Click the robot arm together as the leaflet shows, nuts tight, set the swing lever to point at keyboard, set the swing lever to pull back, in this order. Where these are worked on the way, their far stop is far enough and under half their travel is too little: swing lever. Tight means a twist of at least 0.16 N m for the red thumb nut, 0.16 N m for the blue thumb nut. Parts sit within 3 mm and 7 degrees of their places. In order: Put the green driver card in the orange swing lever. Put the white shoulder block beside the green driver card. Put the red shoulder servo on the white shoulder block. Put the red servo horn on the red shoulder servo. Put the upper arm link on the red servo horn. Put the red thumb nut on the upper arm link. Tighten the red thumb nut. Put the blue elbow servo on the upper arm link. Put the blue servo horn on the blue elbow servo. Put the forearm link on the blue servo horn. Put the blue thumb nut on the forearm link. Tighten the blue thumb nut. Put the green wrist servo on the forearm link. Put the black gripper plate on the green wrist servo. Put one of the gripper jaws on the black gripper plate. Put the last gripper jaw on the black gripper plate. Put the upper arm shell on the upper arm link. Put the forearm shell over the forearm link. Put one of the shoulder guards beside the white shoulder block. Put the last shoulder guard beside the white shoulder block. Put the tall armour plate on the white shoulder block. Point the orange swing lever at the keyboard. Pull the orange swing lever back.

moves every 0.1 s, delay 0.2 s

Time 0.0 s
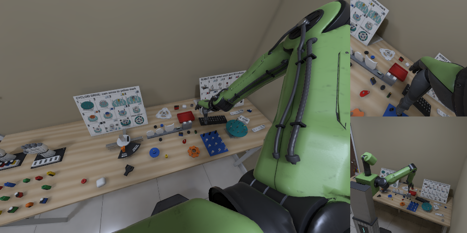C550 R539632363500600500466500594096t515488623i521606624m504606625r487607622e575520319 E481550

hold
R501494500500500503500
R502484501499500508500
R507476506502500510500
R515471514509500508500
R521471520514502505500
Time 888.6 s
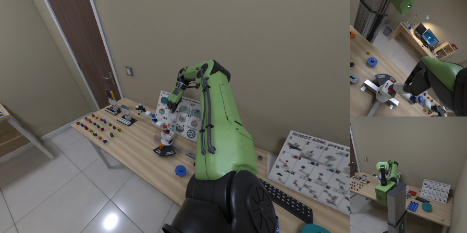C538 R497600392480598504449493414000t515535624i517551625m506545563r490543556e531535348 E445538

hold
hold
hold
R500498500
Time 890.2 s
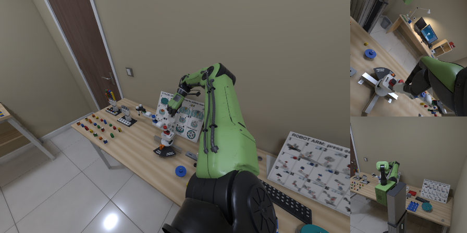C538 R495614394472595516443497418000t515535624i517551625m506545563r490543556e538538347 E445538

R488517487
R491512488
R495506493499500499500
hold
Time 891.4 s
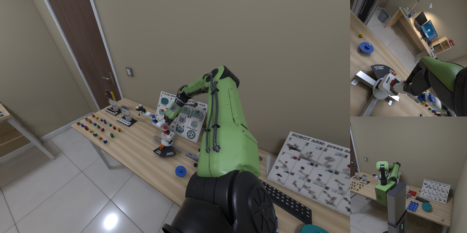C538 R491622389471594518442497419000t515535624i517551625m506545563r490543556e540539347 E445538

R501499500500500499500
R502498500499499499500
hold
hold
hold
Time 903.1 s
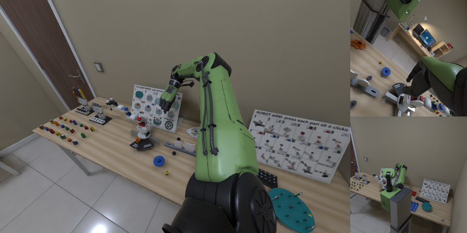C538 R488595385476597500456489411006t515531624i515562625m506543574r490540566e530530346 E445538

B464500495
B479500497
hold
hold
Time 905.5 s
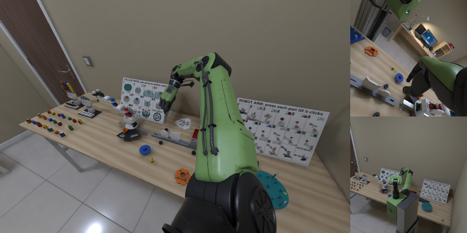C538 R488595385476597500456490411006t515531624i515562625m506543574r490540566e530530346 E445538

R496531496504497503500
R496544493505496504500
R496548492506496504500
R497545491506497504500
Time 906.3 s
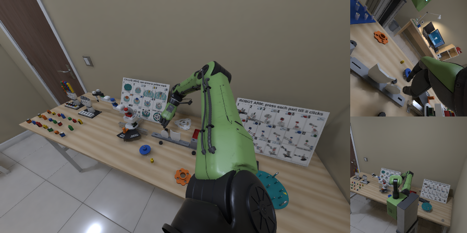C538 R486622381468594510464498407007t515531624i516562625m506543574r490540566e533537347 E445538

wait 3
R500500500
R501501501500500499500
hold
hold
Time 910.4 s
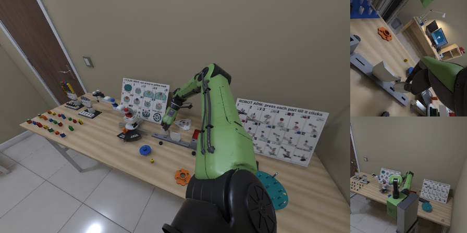C538 R487626381468594512464500407000t515539624i516555625m506545563r490542556e533538348 E445538

R499491500498499500500
R499481501496499499500
R499470502493499497500
R499462501492499495500
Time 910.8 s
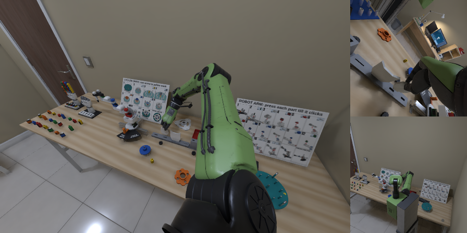C538 R486622381468594510465498407000t515539624i516555625m506546562r490543556e533537347 E445538

R499459501492499494500
R500462500493499495500
R500476500496500497500
hold
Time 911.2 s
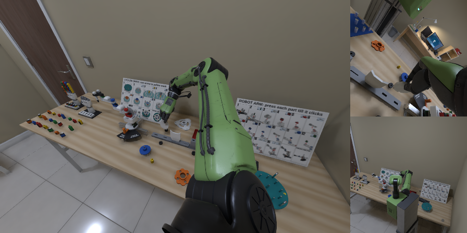C538 R487606381475597499465491407000t515539624i516555625m506546562r490543556e529532347 E445538

hold
hold
R500500499
hold
hold
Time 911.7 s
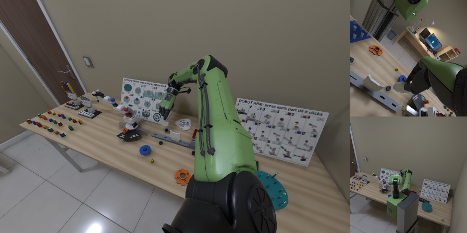C538 R487604381476597498465490407000t515539624i516555625m506546562r490543556e528531347 E445538

hold
R499494499499502499500
R498488500498504498500
R497482500498506498500
R497481500497507498500
R498487499
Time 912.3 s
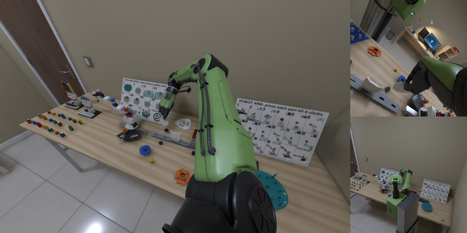C538 R486601381478597497461489409000t515539624i516555625m506546562r490543556e529530346 E445538

hold
hold
hold
R500497500
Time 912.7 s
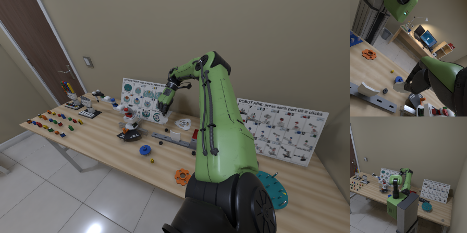C538 R486597381479598496456487411000t515539624i516555625m506546562r490543556e530529345 E445538

R500492500e500493500
R500484500e499484500
R500477499e500478500
R500472499e500475500
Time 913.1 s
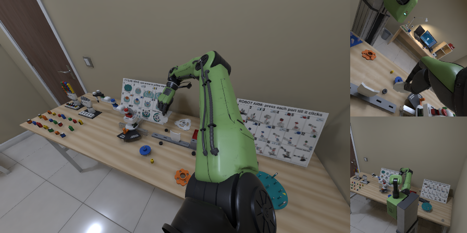C538 R486596381479598496456487411000t515539624i516555625m506546562r490543556e530528345 E445538

R500472499e500476499
R500475500e499477500
R500478500e499478500
R500478499e499478500
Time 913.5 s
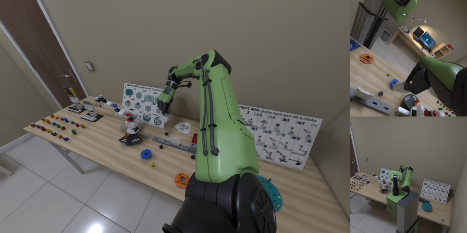C538 R485595381479598496457487411000t515539624i516555625m506546562r490543556e530528345 E445538

R500479499e500478500
R500483499e500479501
R500490500e500486501
hold
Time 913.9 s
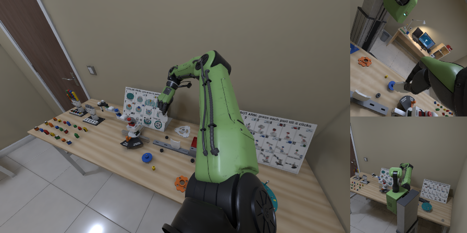C538 R486596381479598496457487411000t515539624i516555625m506546562r490543556e530528345 E445538

hold
hold
hold
hold
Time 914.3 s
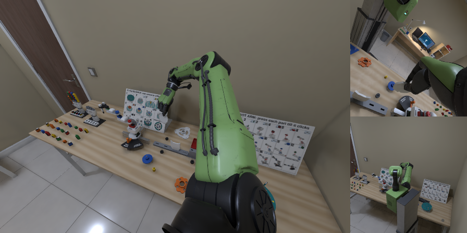C538 R486597381479598496456487411000t515539624i516555625m506546562r490543556e530529345 E445538

B500500506
B500500521
R499500499 B500500538
R497500499500500499500 B500500546
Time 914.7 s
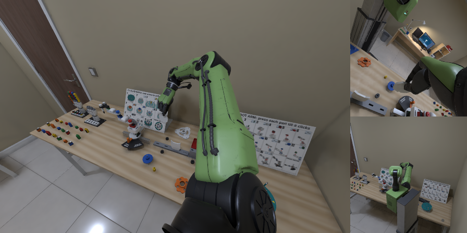C538 R485597381479598496456487411000t515539624i516555625m506546562r490543556e529529345 E445538

B500500539
B500500522
B506500506
R504499500 B519500499
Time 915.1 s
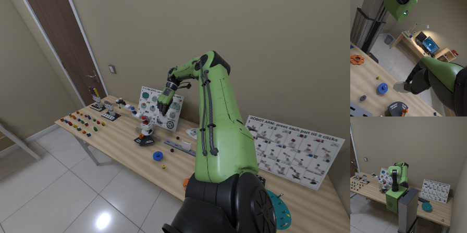C538 R486597381480598496456488411000t515539624i516555625m506546562r490543556e530528345 E445538

B535500500
B548500503
B556500505
B560500505
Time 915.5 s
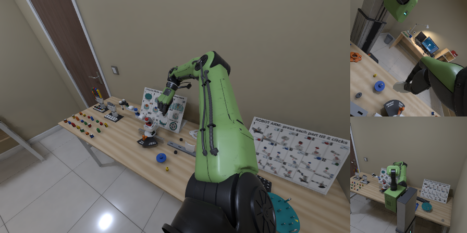C538 R485596381479598496456487411000t515539624i516555625m506546562r490543556e528529346 E445538

B558500504
B551500503
B540500503
B525500502
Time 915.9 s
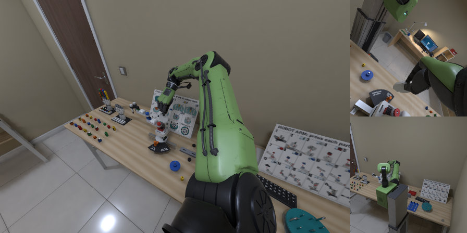C538 R486597381480598496456487411000t515539624i516555625m506546562r490543556e530528345 E445538

hold
hold
hold
hold
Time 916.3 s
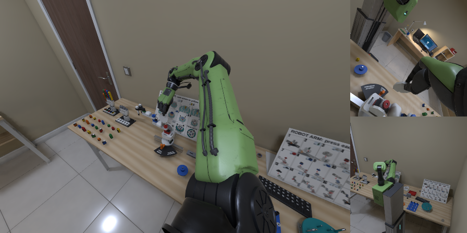C538 R486597381480598496456487411000t515539624i516555625m506546562r490543556e530529345 E445538

hold
hold
hold
hold
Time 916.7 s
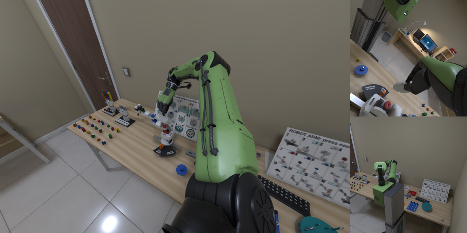C538 R486597381480598496456487411000t515539624i516555625m506546562r490543556e530528345 E445538

Rt503511496
hold
hold
R500499500
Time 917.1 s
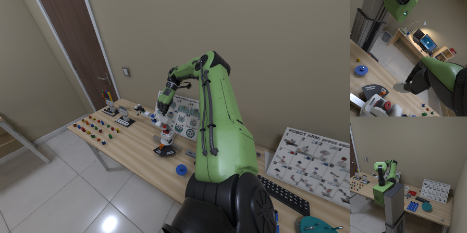C538 R486597381480598496456487411000t515539624i516555625m506546562r490543556e529529345 E445538

R500496499e500497500
R500496499
hold
hold
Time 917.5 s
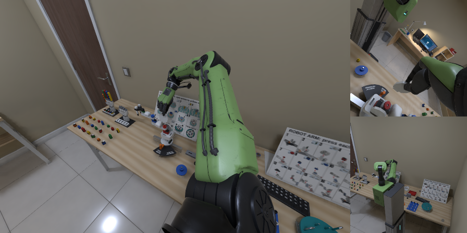C538 R485596381479598496456487411000t515539624i516555625m506546562r490543556e529528345 E445538

hold
R499512500500505501500
R499526499501509502500
R499538499503509504500
R500542500506506505500
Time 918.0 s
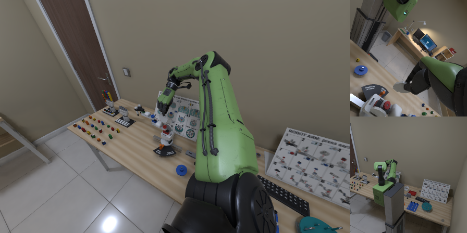C538 R485600381479598497453487413000t515539624i516555625m506546562r490543556e532530346 E445538

R500539499507504506500
R500532498507503506500
R500525498507502505500
R501519499506501504500
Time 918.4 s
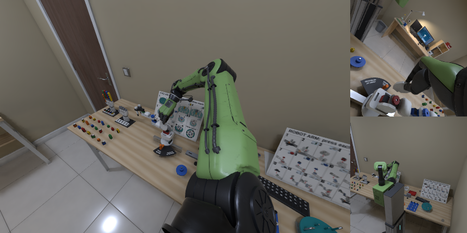C538 R485616381472596506446490416000t515539624i516555625m506546562r490543556e538536346 E445538

R500510499
R500503500
hold
hold
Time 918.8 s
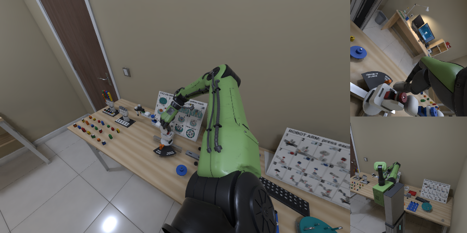C538 R485623381467594513446492416000t515539624i516555625m506546562r490543556e540538346 E445538

R501500500501499500500
R502501501501498500500
R502501500
R501500500
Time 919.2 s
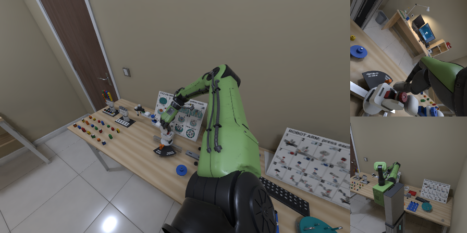C538 R485623381467593513447493416000t515539624i516555625m506546562r490543556e540538346 E445538

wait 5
R500499500
hold
hold
hold
R500502500
R500506500e501506500
R500509499e501510500
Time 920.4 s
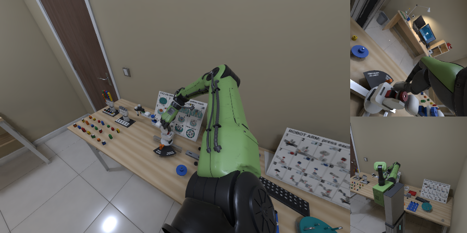C538 R486623381467594513447493415000t515539624i516555625m506546562r490543556e540538346 E445538

R499508500e501508500
hold
hold
Rt501510497
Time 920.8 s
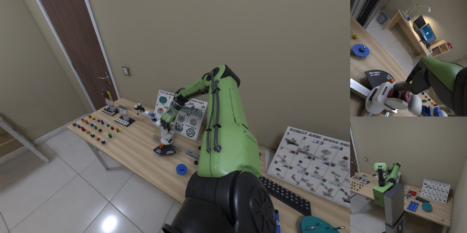C538 R486623381467594513447493415000t515539624i516555625m506546562r490543556e540538346 E445538

hold
hold
R500502500
R500506500e501507500
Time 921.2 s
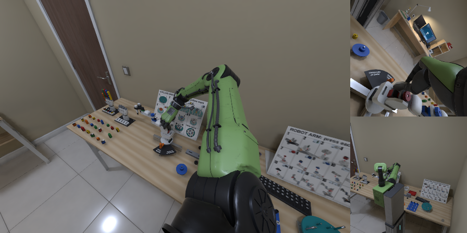C538 R486623381467593513447493415000t515539624i516555625m506546562r490543556e540538346 E445538

R500510499e501511500
R500509500e501511500
hold
hold
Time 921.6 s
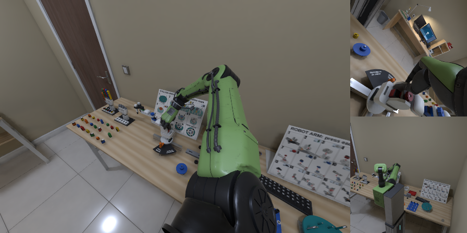C538 R486623381467593513447493415000t515539624i516555625m506546562r490543556e540539347 E445538

R499504500500500500500
R500504500
hold
R500503500
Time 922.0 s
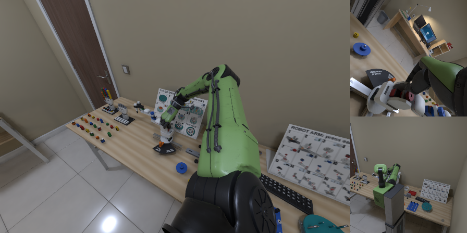C538 R485622381467593513447493415000t515539624i516555625m506546562r490543556e540538347 E445538

R500500500e501497500
R500498500e501495500
R500498500e500496500
hold
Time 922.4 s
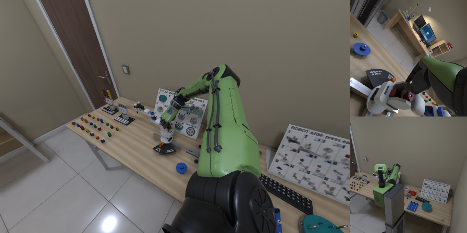C538 R486623381467593513447493415000t515539624i516555625m506546562r490543556e540538346 E445538

hold
hold
R499498500
R499497500
hold
R500497500
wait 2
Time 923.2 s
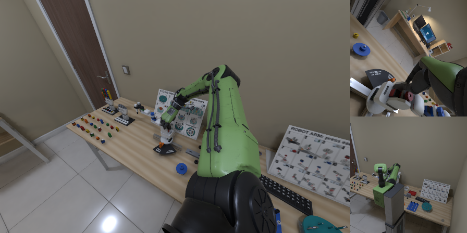C538 R486623381467593513447493415000t515539624i517555625m506546562r490543556e540538346 E445538

hold
hold
R500499499t502511496e500497500
R500494499e500493500
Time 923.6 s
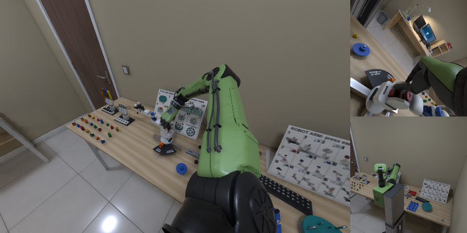C538 R486622381467593513447493415000t515539624i517555625m506546562r490543556e540538346 E445538

R500491499e500490500
R500493500e500492500
R500497500
hold
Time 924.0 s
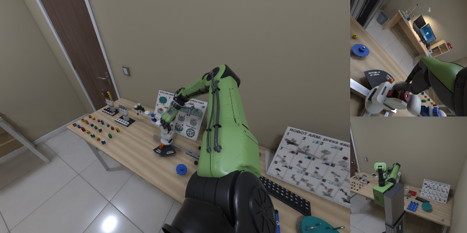C538 R486623381467593513447493415000t515539624i517555625m506546562r490543556e540538346 E445538

hold
R500501500
R500503499
R500505499e500505500
